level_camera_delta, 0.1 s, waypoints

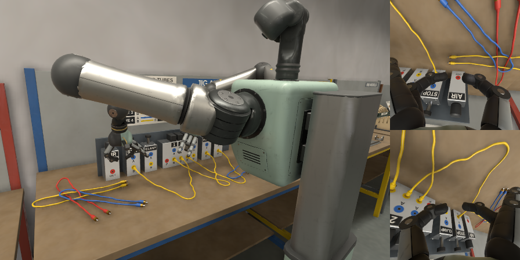R -30 373 1063, -32 95 -7, -10 -11 -99, 24, tips 0 -22 129, 23 100 132, 0 20 130, -23 99 132. L -294 366 889, -6 96 26, -87 7 -49, 24, tips 0 22 129, 23 -103 129, 0 -20 131, -23 -102 129. Base. Camera 527, 1 25 97, 100 -4 0

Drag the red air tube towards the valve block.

R500500500500500500501t500500500i500504497m500500500r500504496 L500500500500500500499t500500500i500499499m500499500r500500500 B508529506
